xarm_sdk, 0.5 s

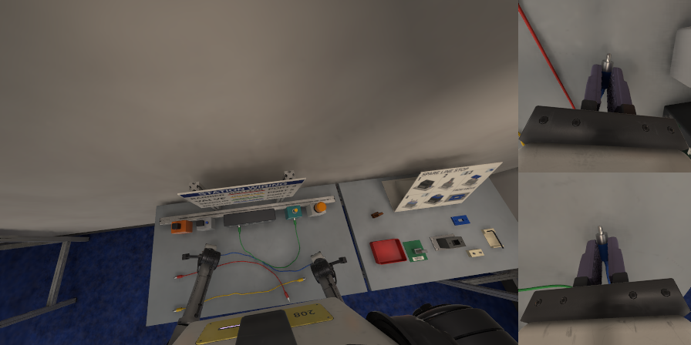R 73 -302 51, 10 -30 -95, -95 -32 0, 12. L 189 262 58, 11 31 -95, 94 -33 0, 12. Base. Camera 215 -8 1033, 36 -5 -93, -14 -99 0
right.set_servo_cartesian([73.2, -301.6, 51.2, 179.9, -18.3, -71.4])
right.set_gripper_position(111)
left.set_servo_cartesian([189.2, 262.1, 58.4, 179.8, -19.1, 70.9])
left.set_gripper_position(109)
base.move(0.0, 0.0, 0.0)

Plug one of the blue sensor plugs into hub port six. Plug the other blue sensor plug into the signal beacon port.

right.set_servo_cartesian([106.6, -303.5, 85.7, 180.1, -18.1, -42.3])
right.set_gripper_position(2)
left.set_servo_cartesian([195.3, 141.1, 87.9, 180.0, -18.9, 43.1])
left.set_gripper_position(0)
base.move(0.0, -0.1, 0.0)
